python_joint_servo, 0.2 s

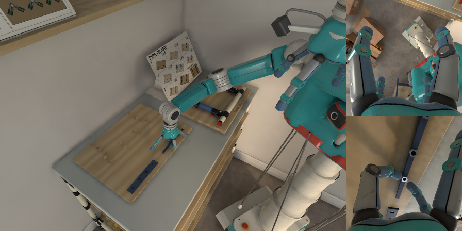R joints 35 45 -31 67 55 -85 -76, 497 -431 818, 0 0 -100, 1 100 0, 18, tips 0 -15 111, 95 0 110, 0 16 111, -96 0 109. L joints 132 19 -76 41 -57 115 -31, 418 -18 1390, 0 0 -100, 0 -100 0, 126, tips 0 73 123, 73 0 123, 0 -73 123, -73 0 123. Torso joints 524. Base. Camera 770 129 1616, -33 -64 -70, -89 45 0
right.servo_j([0.606, 0.787, -0.540, 1.177, 0.965, -1.482, -1.330])
right.gripper.move(0.018)
right.move_thumb(0.000, -0.015, 0.111)
right.move_index(0.095, 0.000, 0.110)
right.move_middle(0.000, 0.016, 0.111)
right.move_ring(-0.096, 0.000, 0.109)
left.servo_j([2.303, 0.324, -1.327, 0.724, -0.989, 2.001, -0.534])
left.gripper.move(0.126)
left.move_thumb(0.000, 0.073, 0.123)
left.move_index(0.073, 0.000, 0.123)
left.move_middle(0.000, -0.073, 0.123)
left.move_ring(-0.073, 0.000, 0.123)
torso.move(0.524)
base.move(0.000, 0.000, 0.000)

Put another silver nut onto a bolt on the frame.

right.gripper.move(0.009)
right.move_thumb(0.000, -0.010, 0.111)
right.move_index(0.097, 0.000, 0.108)
right.move_middle(0.000, 0.012, 0.111)
